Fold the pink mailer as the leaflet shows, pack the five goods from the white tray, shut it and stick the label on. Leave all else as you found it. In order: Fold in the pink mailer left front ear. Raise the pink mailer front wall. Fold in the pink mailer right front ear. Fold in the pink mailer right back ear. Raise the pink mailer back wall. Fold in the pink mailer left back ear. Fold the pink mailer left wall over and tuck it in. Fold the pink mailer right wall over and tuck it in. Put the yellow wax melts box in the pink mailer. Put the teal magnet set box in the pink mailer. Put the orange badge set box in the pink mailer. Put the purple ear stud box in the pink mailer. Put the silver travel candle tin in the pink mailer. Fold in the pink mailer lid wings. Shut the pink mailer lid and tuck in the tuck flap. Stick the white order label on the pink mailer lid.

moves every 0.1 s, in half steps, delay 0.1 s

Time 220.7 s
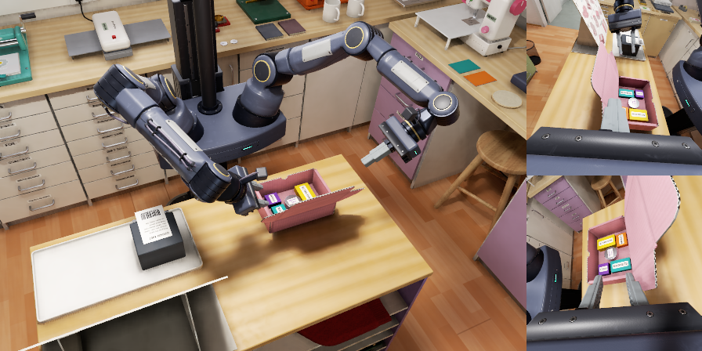C547 R509722437552570549534536413037e425659461 L573704452422557474463491592000e577663534

R516494412537512484500
R513496433528510488500
R505500472
R503500497
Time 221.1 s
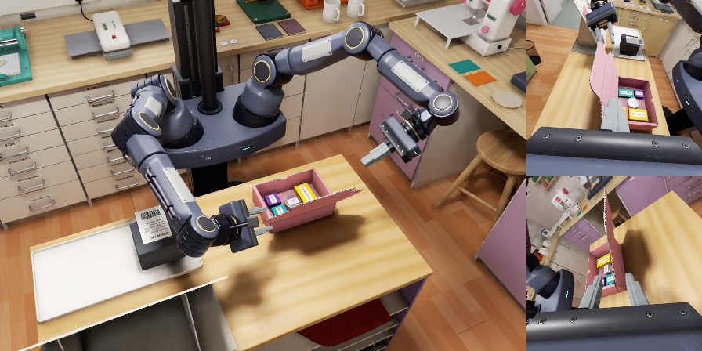C547 R512720418563549560532554422037e433681449 L573704452422557474463491592000e577663534

hold
hold
R520516526497502499500
R539532550495502498496
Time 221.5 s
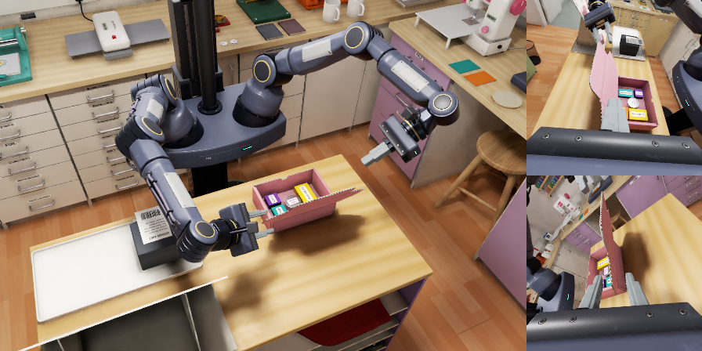C547 R512720417564548560532554422037e434683449 L573704452422557474463491592000e577663534

R548538564493500499500
R547536558493500499484
R546534552
R542530541
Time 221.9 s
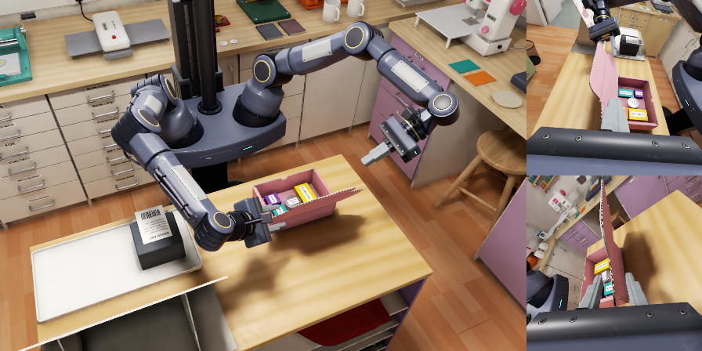C547 R522728428565550558532551420037e433678451 L573704452422557474463491592000e577663534

R526520526
R509506511
hold
R496498502500500500480
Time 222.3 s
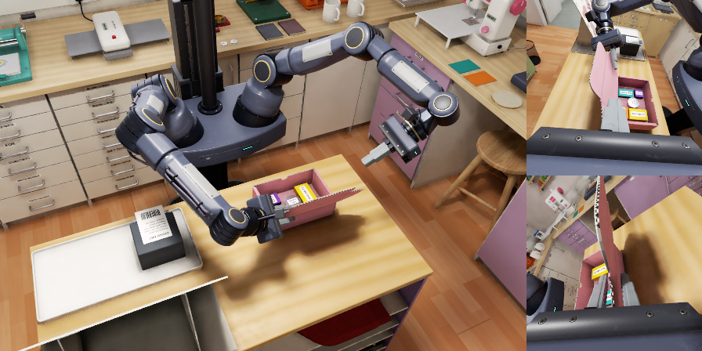C547 R528732434565550557532551420021e435678451 L573704452422557474463491592000e577663534

hold
hold
hold
R497496503497500499500
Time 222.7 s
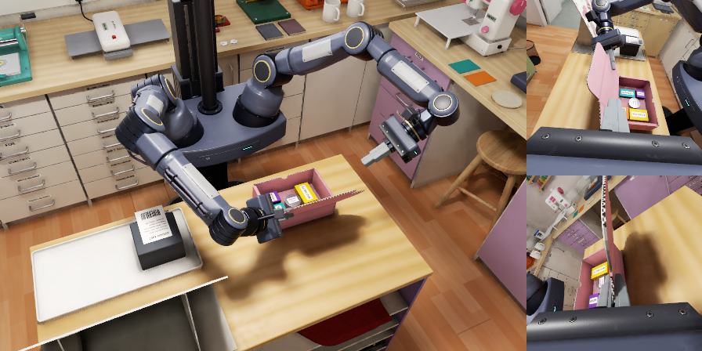C547 R527732434565550557532551420003e435678451 L573704452422557474463491592000e577663534

R494494511484500494500e487474510
R491490519471500489500
R489488524465500485500
R487488525463500485500
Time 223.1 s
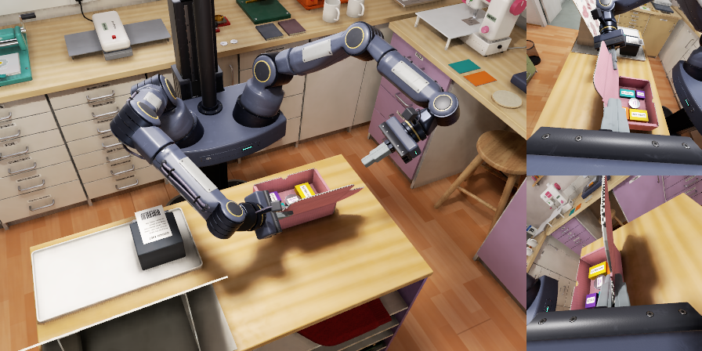C547 R527731435568553552534540415002e431672453 L573704452422557474463491593000e577663534

R487492525463500485500
R489494524466498487500 L491498500
R492500517479498492500 L460500489
R495504509492498497500 L426500475
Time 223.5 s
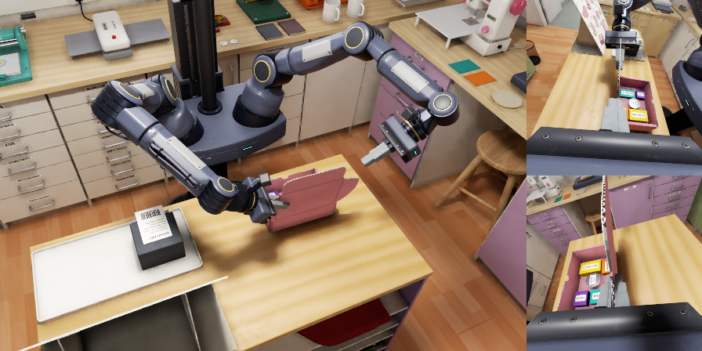C547 R525730440574557537536513408002e422664458 L573704452422557474463491592000e577663534

R497508503 L408500470
R497510503 L406500475
L425502504
L449506533
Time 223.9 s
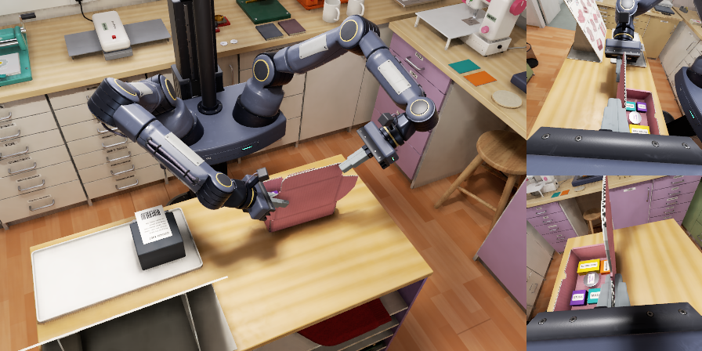C547 R525730441574557535537509407002e421663458 L556704446422557474463491593000e573658533

L468516551e488466542
L472528556
L474544551
L480554544
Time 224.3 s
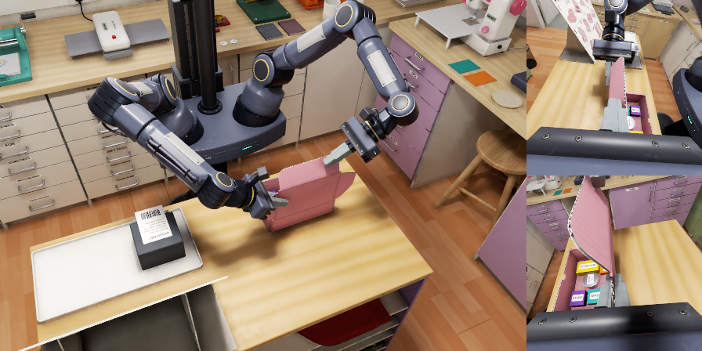C547 R524730442574557536539508408002e421663458 L548706454422557473462492592000e570651541

L485554531
L495546524
L528514525
L563482529502500499514
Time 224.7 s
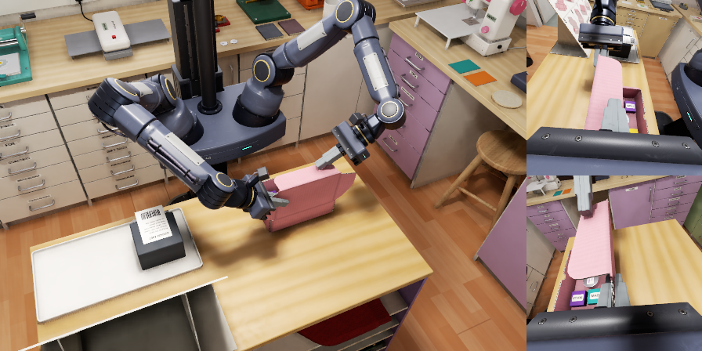C547 R524730442574557536538508408002e421663458 L545716460422556473463492592000e571650545

L594474520501500497512
L606484504501500497528
L604498472
L592506447500500500540
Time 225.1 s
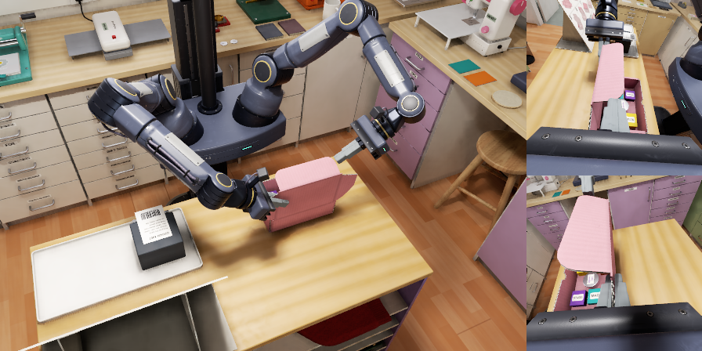C547 R525730441574557535537509408002e421663458 L561713464422557474463492592005e574653546

L570524430500500500534
L551544432500500500500
L526566458
L507582491
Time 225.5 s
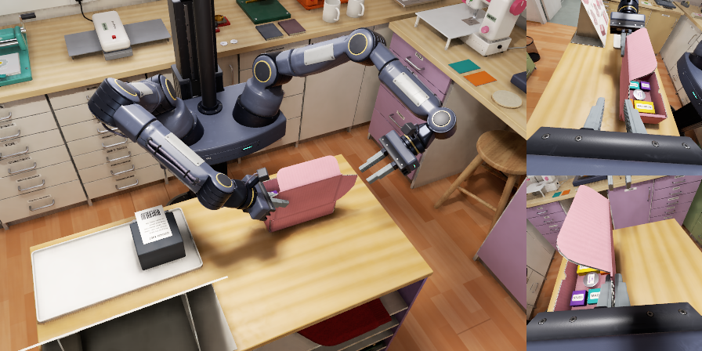C547 R525730441574557536537509408002e421663458 L577717451422557474463491593038e580669531

L495576513
L489558520
L477530532
L461506541
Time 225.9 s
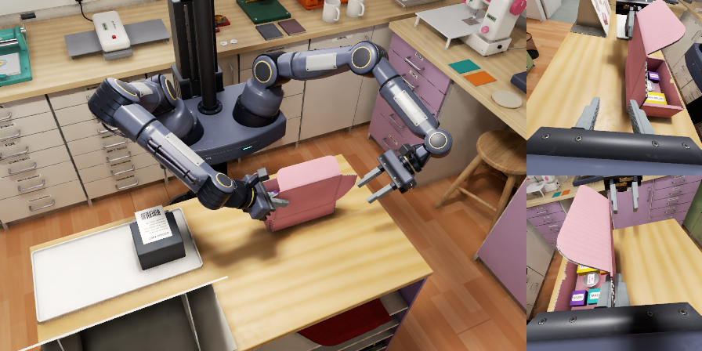C547 R525730441574557535537509408002e421663458 L578733452422557474463492593046e583675530

L448492536
L434494520
L426496501
L425496487e479476492
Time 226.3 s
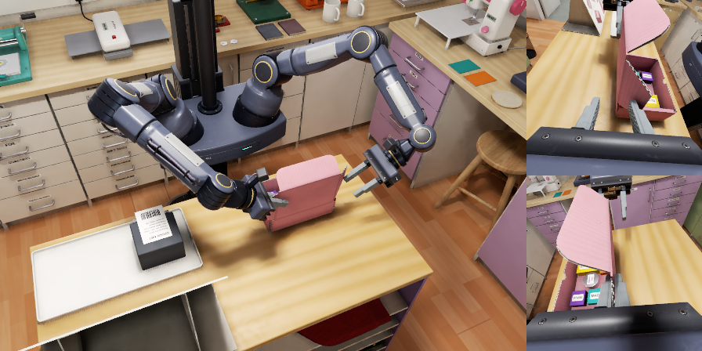C547 R524730441574557536538509408002e421663458 L568733458422557474463492592046e582666537

L430496480
L437498481
L460498489
L485498496
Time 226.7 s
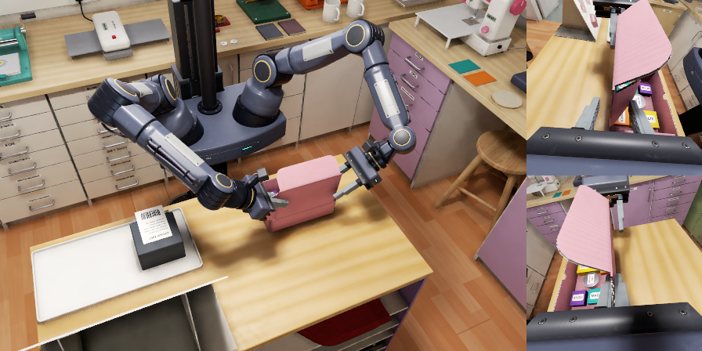C547 R524730441574557536537509408002e421663458 L555733455422557474463492593046e578662536

L497498499
L498498501500500500470
hold
hold
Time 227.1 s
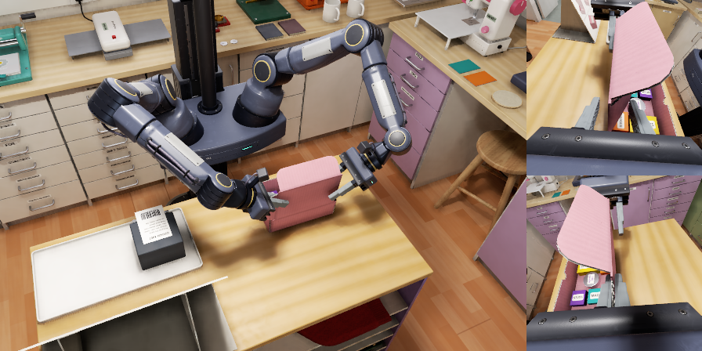C547 R524730441574557535537509408002e421663458 L553733455422557474463492593046e577662535

hold
hold
L500500500
L500500500500500500492
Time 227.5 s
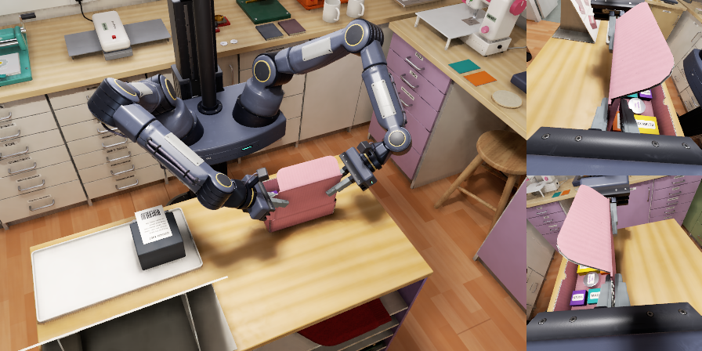C547 R524730441574557535537509408002e421663458 L553733454422557474463492593017e577662535

L499500498500500500492
L499500498
hold
L499500498500498500495
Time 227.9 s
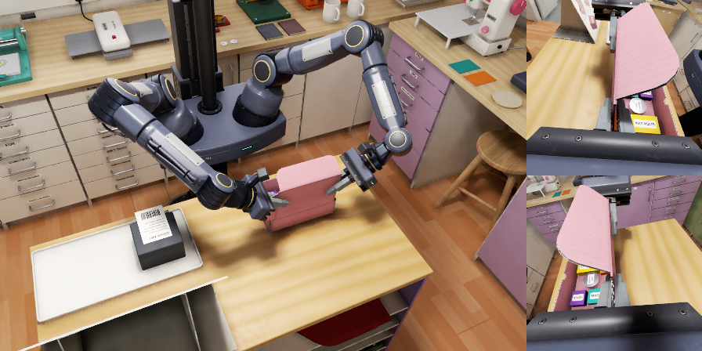C547 R524730441574557536538509408002e421663458 L553733454422557475463491593008e577662535

R498510501500500500500
hold
hold
R498510501500502500540
R498510501500502500540
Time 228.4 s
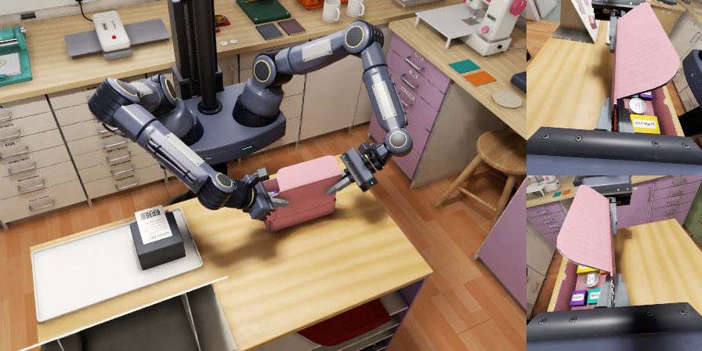C547 R524730441574557536538509408002e421663458 L553733454422557475464491593007e578663534

R498510501500502500540
R498510501500500500540
R499500503500500500528
hold
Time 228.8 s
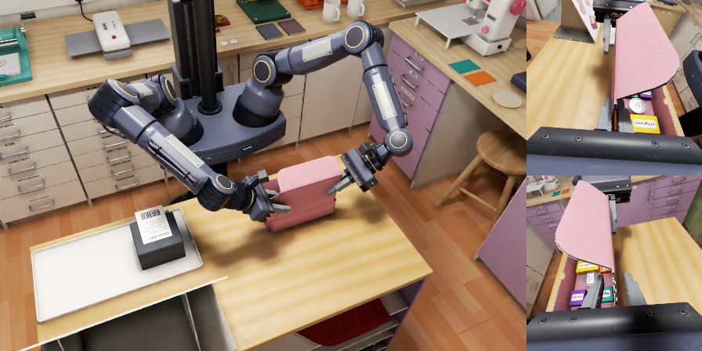C547 R524731441574557536537509408040e421664458 L553733454422557475463491593007e578663535

hold
hold
R476492491
R437482471 L498504501
R405480452 L498506501
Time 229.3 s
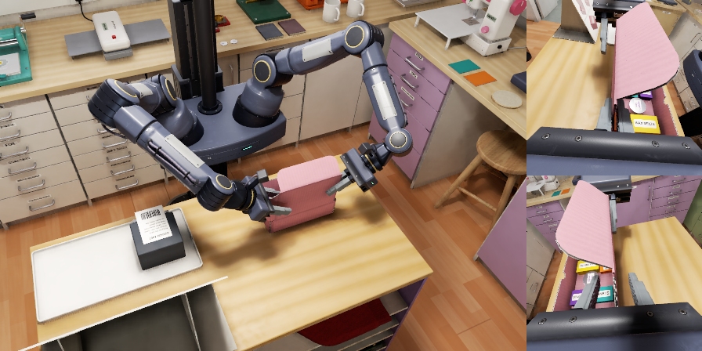C547 R523731441574557536537509408046e420663458 L553733454422557475463491593007e578663535

R399484448 L498510501
R426496451
R462506449 L498512501
R501516452
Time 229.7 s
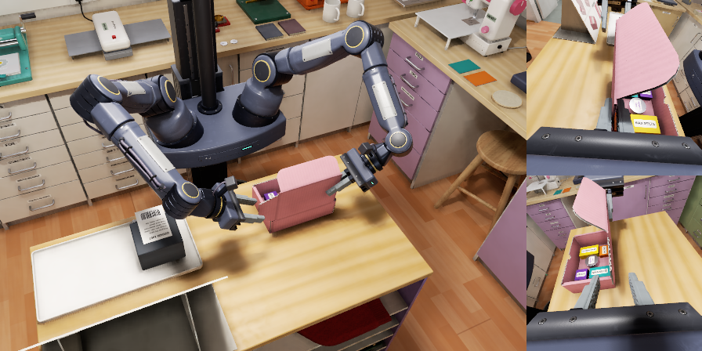C547 R505728431574557535537509407046e410663460 L553733454422557474463491593007e578663534

R522520460
R531522480
R531522506
R523514534
